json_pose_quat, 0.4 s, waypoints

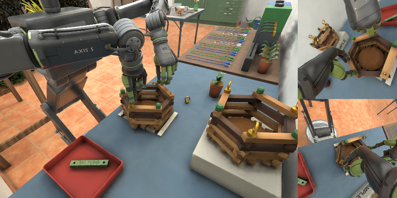R 465 -71 149, 20 -28 -94, -54 77 -35, 0, tips 12 39 122, 22 47 123, 5 56 123, -11 43 56, -22 42 51. L 483 104 147, -1 -1 -100, -82 57 1, 34, tips 16 -22 124, 24 -71 125, 7 -71 125, -10 -40 66, -21 -39 60. Base. Camera 757 -379 482, -45 64 -62, 83 56 -3
{"right": {"position": [0.465, -0.071, 0.149], "rotation": [0.052, -0.295, 0.939, -0.168], "gripper": 0.000, "thumb": [0.012, 0.039, 0.122], "index": [0.022, 0.047, 0.123], "middle": [0.005, 0.056, 0.123], "ring": [-0.011, 0.043, 0.056], "little": [-0.022, 0.042, 0.051]}, "left": {"position": [0.483, 0.104, 0.147], "rotation": [0.008, 0.466, -0.885, 0.000], "gripper": 0.034, "thumb": [0.016, -0.022, 0.124], "index": [0.024, -0.071, 0.125], "middle": [0.007, -0.071, 0.125], "ring": [-0.010, -0.040, 0.066], "little": [-0.021, -0.039, 0.060]}, "base": [0.000, 0.000, 0.000]}

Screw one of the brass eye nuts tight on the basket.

{"right": {"position": [0.465, -0.072, 0.149], "rotation": [-0.023, 0.127, 0.976, -0.175], "thumb": [0.017, 0.051, 0.118], "index": [0.021, 0.043, 0.122], "middle": [0.005, 0.053, 0.122], "little": [-0.021, 0.042, 0.051]}, "left": {"position": [0.482, 0.104, 0.141], "rotation": [0.003, 0.466, -0.885, 0.001], "thumb": [0.016, -0.022, 0.125], "index": [0.024, -0.072, 0.125], "middle": [0.007, -0.072, 0.125], "ring": [-0.010, -0.040, 0.065]}}
